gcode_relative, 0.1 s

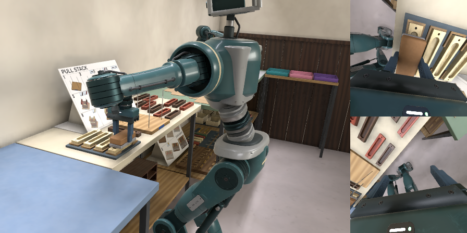R 291 -331 232, 1 -1 -100, -42 -91 1, 110. L 306 262 51, 0 0 -100, 99 13 0, 49. Base. Camera -401 1114 493, 47 -83 -30, -86 -51 6

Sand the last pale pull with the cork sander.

T2 G91 G1 X-2.5 Y20.5 Z0.2 A0.0 B0.0 C0.0 S36.5
